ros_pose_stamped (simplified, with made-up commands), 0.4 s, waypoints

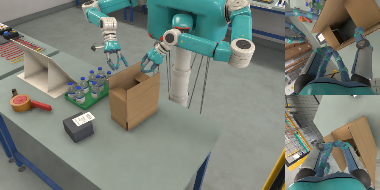R 504 -138 333, 41 47 -78, -91 13 -40, 84, tips 0 -7 124, 9 0 124, 0 90 112, -9 0 124. L 436 -15 331, 26 -51 -82, -93 8 -35, 69, tips 0 74 123, 8 0 124, 0 -8 124, -8 0 124. Base. Camera 1311 533 969, -67 -42 -61, -54 84 1
right_pose: {position: {x: 0.5037, y: -0.1382, z: 0.3331}, orientation: {x: -0.658, y: 0.675, z: 0.027, w: 0.332}}
right_gripper: {position: 0.0837}
right_thumb: {thumb_x: 0.0000, thumb_y: -0.0066, thumb_z: 0.1235}
right_index: {index_x: 0.0091, index_y: 0.0000, index_z: 0.1241}
right_middle: {middle_x: 0.0000, middle_y: 0.0904, middle_z: 0.1117}
right_ring: {ring_x: -0.0090, ring_y: 0.0000, ring_z: 0.1240}
left_pose: {position: {x: 0.4361, y: -0.0146, z: 0.3307}, orientation: {x: 0.611, y: -0.732, z: 0.294, w: 0.068}}
left_gripper: {position: 0.0689}
left_thumb: {thumb_x: 0.0000, thumb_y: 0.0739, thumb_z: 0.1226}
left_index: {index_x: 0.0078, index_y: 0.0000, index_z: 0.1236}
left_middle: {middle_x: 0.0000, middle_y: -0.0084, middle_z: 0.1239}
left_ring: {ring_x: -0.0083, ring_y: 0.0000, ring_z: 0.1236}
base: {forward: 0.0000, left: 0.0000, turn_left: 0.000}

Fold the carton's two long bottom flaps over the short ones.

right_pose: {position: {x: 0.4200, y: -0.1909, z: 0.3166}, orientation: {x: -0.582, y: 0.698, z: 0.264, w: 0.324}}
right_gripper: {position: 0.0839}
right_thumb: {thumb_x: 0.0000, thumb_y: -0.0071, thumb_z: 0.1234}
right_index: {index_x: 0.0070, index_y: 0.0000, index_z: 0.1230}
right_middle: {middle_x: 0.0000, middle_y: 0.0905, middle_z: 0.1116}
right_ring: {ring_x: -0.0066, ring_y: 0.0000, ring_z: 0.1230}
left_pose: {position: {x: 0.4603, y: 0.0370, z: 0.3179}, orientation: {x: 0.581, y: -0.697, z: 0.274, w: 0.320}}
left_gripper: {position: 0.0665}
left_thumb: {thumb_x: 0.0000, thumb_y: 0.0733, thumb_z: 0.1225}
left_index: {index_x: 0.0065, index_y: 0.0000, index_z: 0.1230}
left_middle: {middle_x: 0.0000, middle_y: -0.0067, middle_z: 0.1232}
left_ring: {ring_x: -0.0068, ring_y: 0.0000, ring_z: 0.1233}
